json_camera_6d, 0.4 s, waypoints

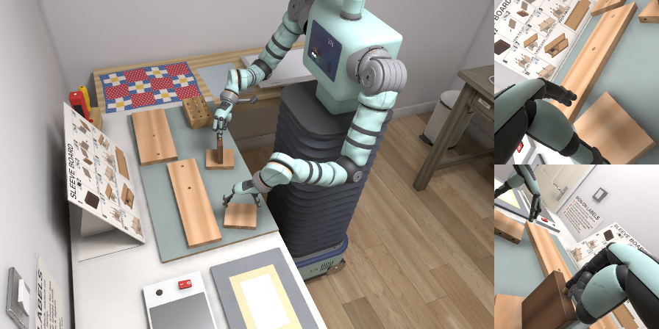R -92 -103 1336, -14 91 40, -46 30 -84, 0, tips 18 37 68, 14 44 106, 5 36 63. L -14 120 1189, -6 71 70, 100 7 1, 81, tips 13 11 103, 18 -89 104, 4 -89 106. Base. Camera 1867, 5 -71 -70
{"right": {"position": [-0.092, -0.103, 1.336], "rotation": [0.879, 0.300, -0.371, -0.457, 0.301, -0.837], "gripper": 0.000, "thumb": [0.018, 0.037, 0.068], "index": [0.014, 0.044, 0.106], "middle": [0.005, 0.036, 0.063]}, "left": {"position": [-0.014, 0.120, 1.189], "rotation": [0.040, -0.701, 0.712, 0.998, 0.067, 0.011], "gripper": 0.081, "thumb": [0.013, 0.011, 0.103], "index": [0.018, -0.089, 0.104], "middle": [0.004, -0.089, 0.106]}, "base": [0.000, 0.000, 0.000]}

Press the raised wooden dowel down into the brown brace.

{"right": {"position": [-0.095, -0.088, 1.351], "rotation": [0.877, 0.308, -0.369, -0.462, 0.327, -0.824], "gripper": 0.000, "thumb": [0.019, 0.037, 0.068], "index": [0.013, 0.046, 0.105], "middle": [0.005, 0.036, 0.063]}, "left": {"position": [-0.017, 0.123, 1.189], "rotation": [0.040, -0.703, 0.710, 0.998, 0.064, 0.008], "gripper": 0.081, "thumb": [0.013, 0.012, 0.103], "index": [0.019, -0.089, 0.105], "middle": [0.004, -0.090, 0.106]}, "base": [0.000, 0.000, 0.000]}
